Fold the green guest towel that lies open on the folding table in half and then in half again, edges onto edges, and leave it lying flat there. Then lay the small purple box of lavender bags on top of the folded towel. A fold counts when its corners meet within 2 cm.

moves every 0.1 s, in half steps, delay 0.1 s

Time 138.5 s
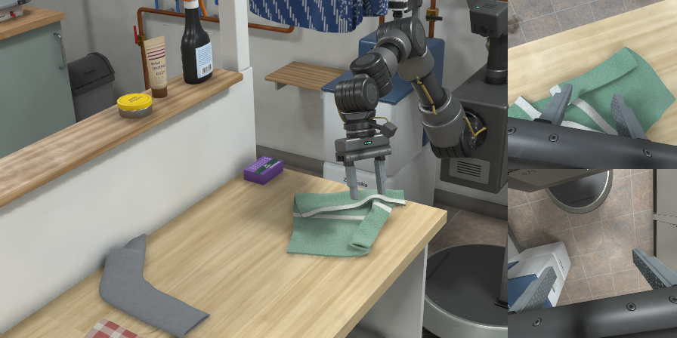C526 R604667812500600500444500417110e658631849 L551697619507593465406495466057e581637707

L497514497499538496496
L497512497499538496500
L497514497501538496500
L498514494501536498500
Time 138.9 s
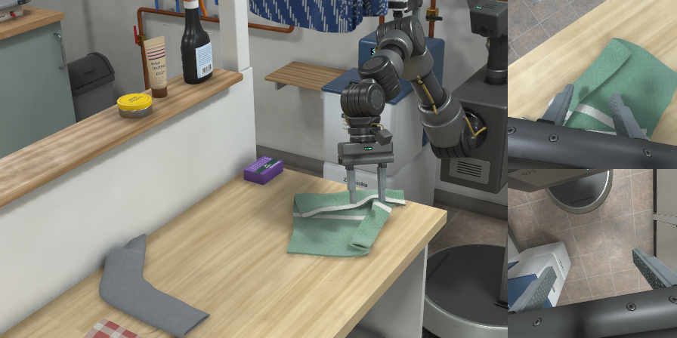C526 R604667812500600500444500417110e658631849 L550700618501593464401497489053e581637708

L498514494499536498500
L497512497499530498500
L498508499499524498497
L500504500499514498500
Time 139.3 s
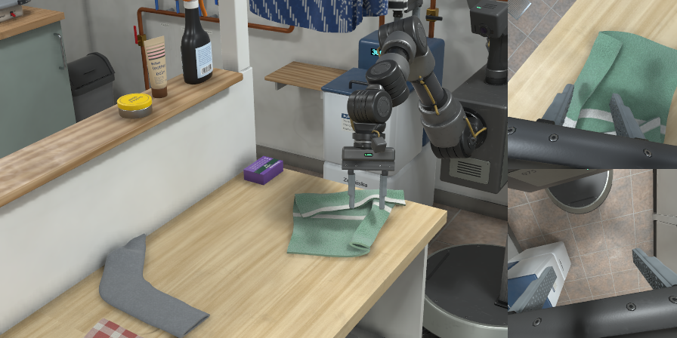C526 R604667812500600500444500417110e658631849 L549703617494593465401499516053e582637706

hold
L500500500
hold
hold
hold
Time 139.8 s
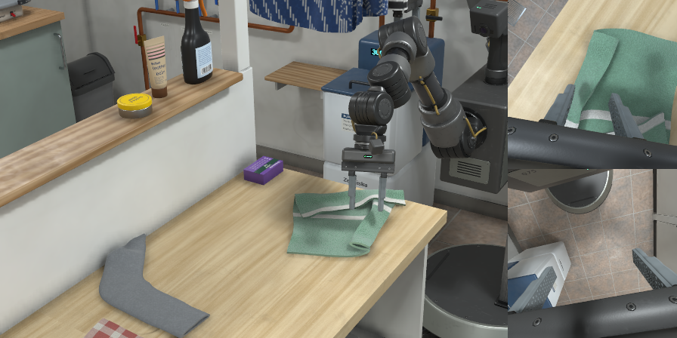C526 R604667812500600500444500417110e658631849 L549704617493593465402500520050e582637706

hold
L500514500
L500528500e478512502
L500534500e471516502
L500528500e475512501
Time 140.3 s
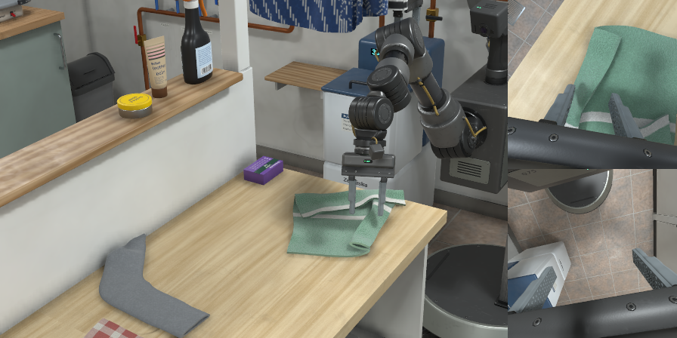C526 R604667812500600500444500417110e658631849 L549708617493593465402500520050e578639706

L502516501e487506499
hold
hold
hold
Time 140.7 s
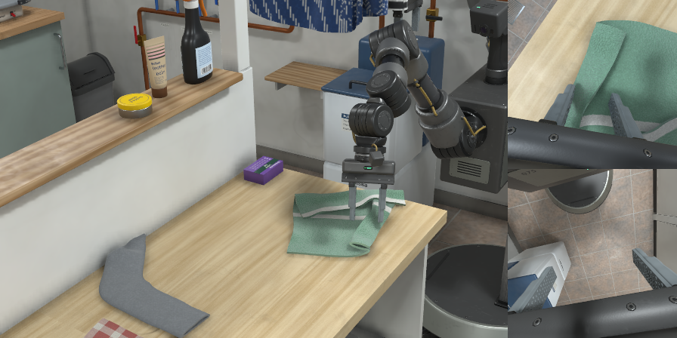C526 R604667812500600500444500417110e658631849 L550710617493593465402500520050e577640706

hold
L500502500
L498506499
L498510499
L498512499
L500512500
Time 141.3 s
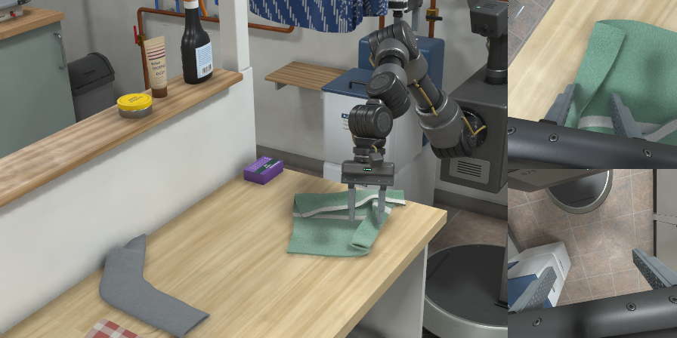C526 R604667812500600500444500417110e658631849 L549711617493593465402500520050e576640706

L502512501
L502512501
L500512500
L500500500
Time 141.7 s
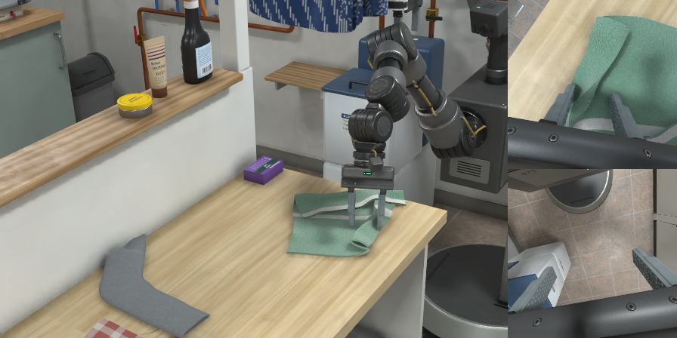C526 R604667812500600500444500417110e658631849 L549714617492593465402500520050e575641706

hold
hold
hold
L500500500
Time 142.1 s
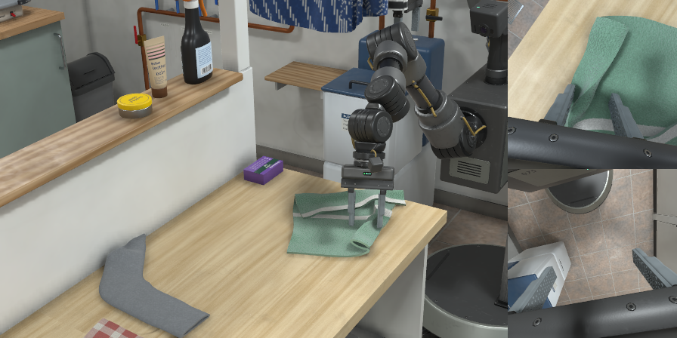C526 R604667812500600500444500417110e658631849 L549714617493593465402500520050e575641706

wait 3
L500502500500500500509
L504504499
L508504498500500500517
L510502497
L510502497500500500511
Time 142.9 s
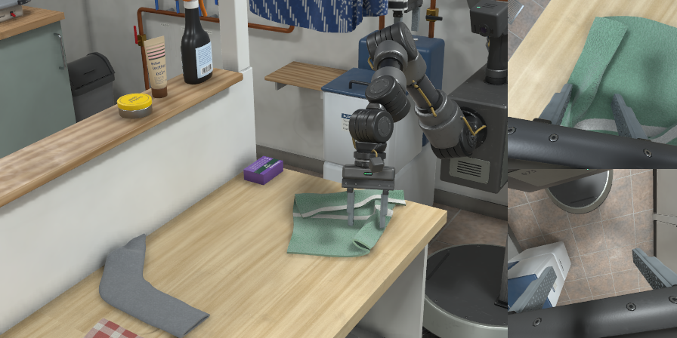C526 R604667812500600500444500417110e658631849 L550714617493593465402500520065e575641705

L512504497
L512504497500500500509
L512502497
L510502497502500499508
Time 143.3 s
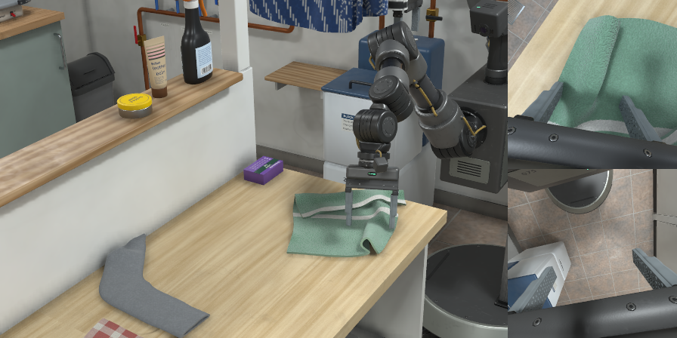C526 R604667812500600500444500417110e658631849 L552714616492593464402500520085e576640705

L510504499
L512504499500500500509
L512504499
L512504497500500500509
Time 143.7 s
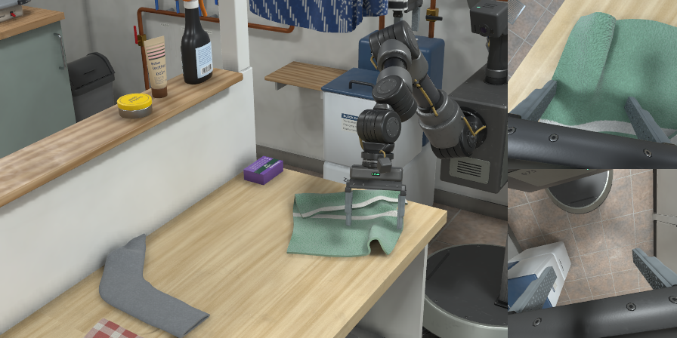C526 R604667812500600500444500417110e658631849 L554714616492593465402500520101e577640705

L512504497
L510504497
L508502498
hold
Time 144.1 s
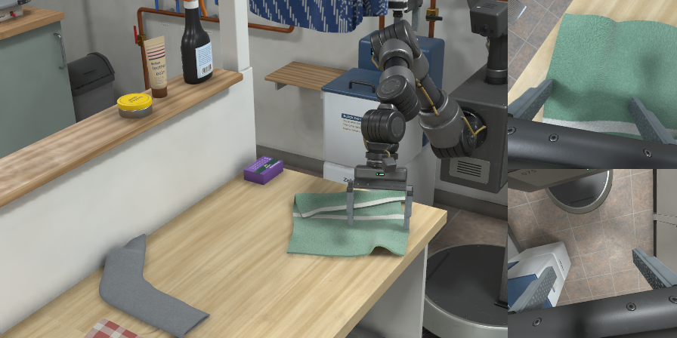C526 R604667812500600500444500417110e658631849 L556714616492593465402500520110e577640705

hold
hold
hold
L499478498502500499497e498502501
L496454499502500499490e503498503
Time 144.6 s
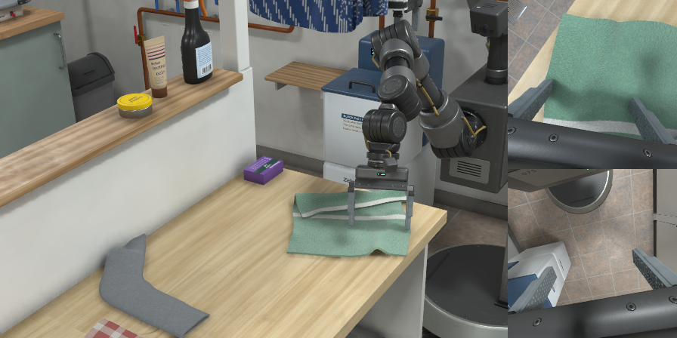C526 R604667812500600500444500417110e658631849 L556713616492593465402500520110e577639705

L471438502500500500483
L445438503500498500475
L422446503
L411456501500498500479
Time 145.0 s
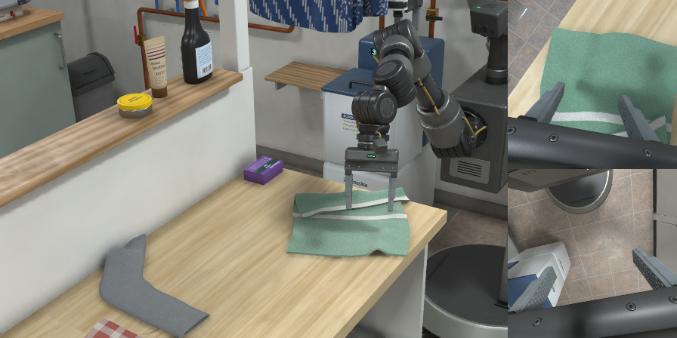C526 R604667812500600500444500417110e658631849 L546700616493593465402500519075e578640704

L408466504
L407472509502498499475
L406490513504496499500
L409508516506496500482
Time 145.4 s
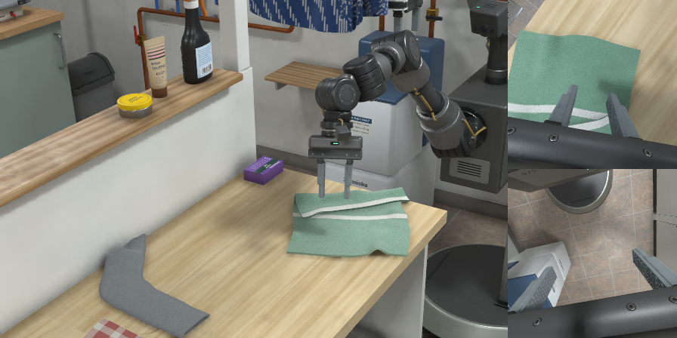C526 R604667812500600500444500417110e658631849 L529694617494594466402500518037e576643698

L426518516506496500500
L446514515
L470506510502498499500
hold
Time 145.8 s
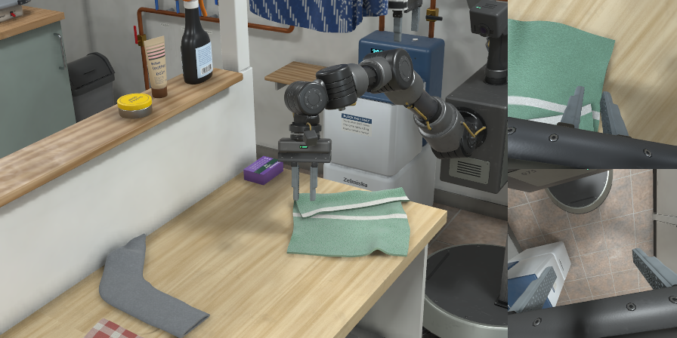C526 R603667812500600500444500417110e658631849 L515697620496595469401500515025e570652691

L500500500
L501500498501502502500
L500498500
hold
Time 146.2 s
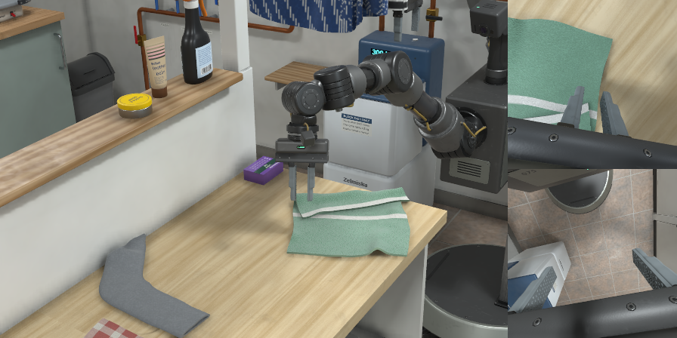C526 R604667812500600500444500417110e658631849 L515697620495595470401500515025e570652691

hold
L503520495
L506542490
L505556488
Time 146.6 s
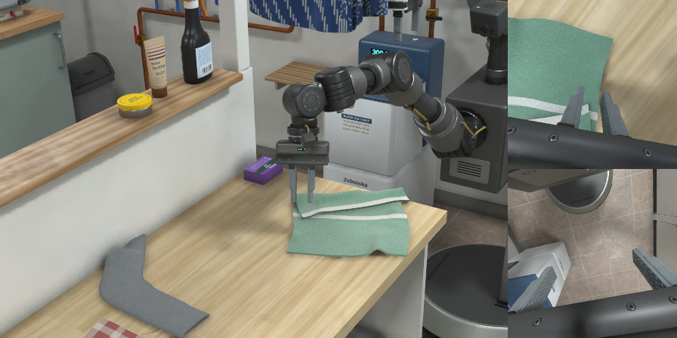C526 R604667812500600500444500417110e658631849 L515701619495595470401500515025e570652691

L505556488
L506550490
L506538492
L503522497
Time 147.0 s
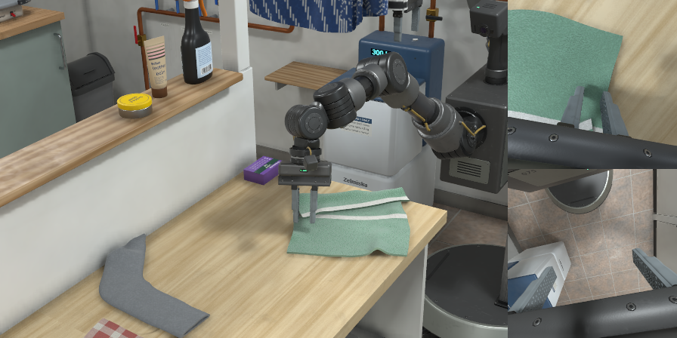C526 R604667812500600500444500417110e658631849 L516712617495595470401500515025e567654692

L502508499
hold
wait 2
L500500500
L500504500
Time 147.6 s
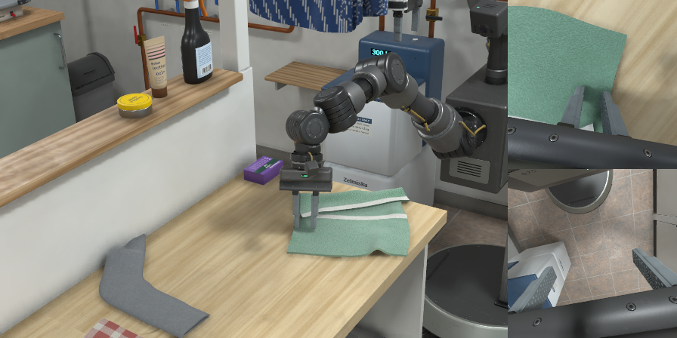C526 R604667812500600500444500417110e658631849 L516713616495595470401500515025e567654692

L500510500498498499500
L500510500
L498506501500500500500
L485506506500504500500
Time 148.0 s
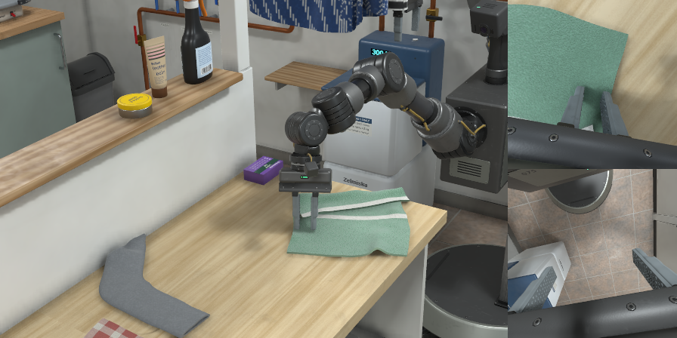C526 R604667812500600500444500417110e658631849 L516714617496595469401500515025e566654693

L471504514500506500500
L460504521500508500500
L458504522498508501500
L458504520498508501500
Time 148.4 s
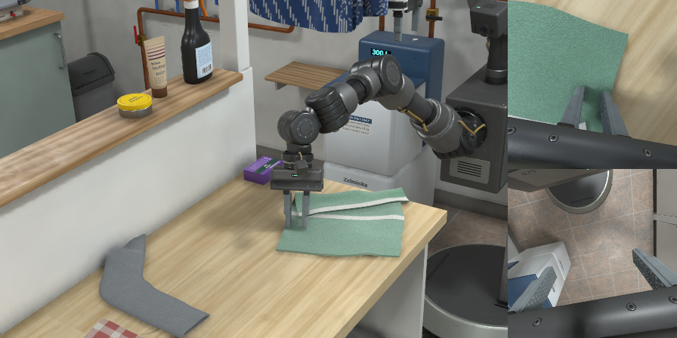C526 R604667812500600500444500417110e658631849 L510714620494595468402501520025e563656694

L456504522498508501500
L456504522498508501500
L458504522498508501500
L458504520501508502500
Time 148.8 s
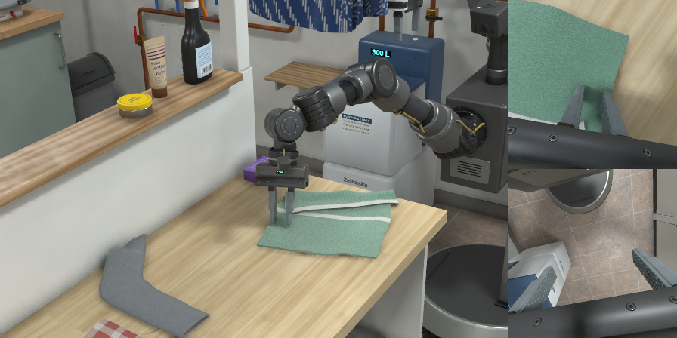C526 R604667812500600500444500417110e658631849 L501714624492594467403501525025e560659695

L462504519501508502500
L476504511
hold
L498504501
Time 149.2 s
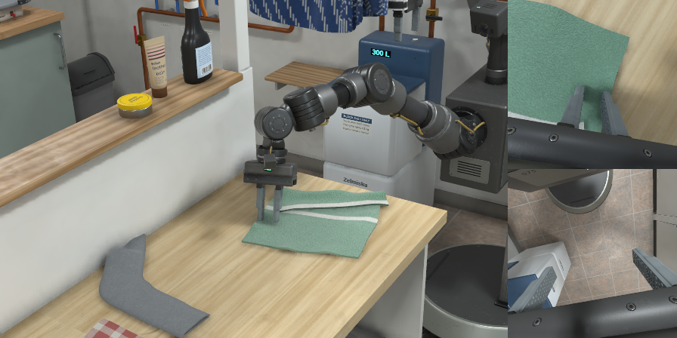C526 R604667812500600500444500417110e658631849 L496714627491594467404500528025e559661695

L498504501
hold
L498490501500500500504
L500466500
L513442501500496500513
L536426505502490499500
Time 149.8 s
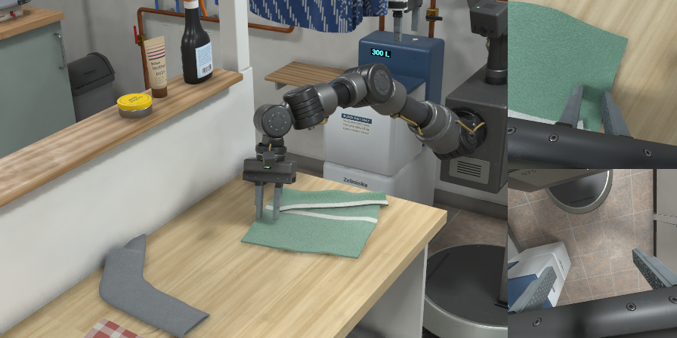C526 R603667812500600500444500417110e658631849 L496711627491594467404501528029e559660694

L560422508504484499511
L573428509504482499500
L580438511504480499508
L585446514506478498500
